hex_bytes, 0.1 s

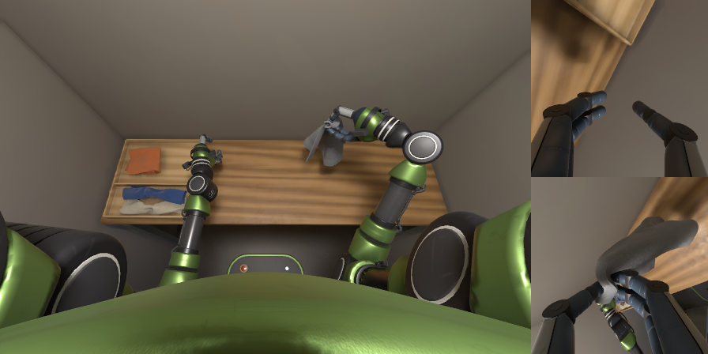R 200 555 404, -51 74 44, 46 67 -58, 2, tips 0 -23 144, 12 -3 143, -12 -4 144. L -202 757 464, 8 67 74, -38 -66 64, 35, tips 0 27 145, 12 -26 146, -12 -26 146. Base. Head 0 66. Camera 918, 0 91 41, 100 0 0

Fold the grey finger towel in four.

77779383E83B7E07CFFFF800800800800800800800800800800800800800800800B89800800800800800800800800800800800800800800
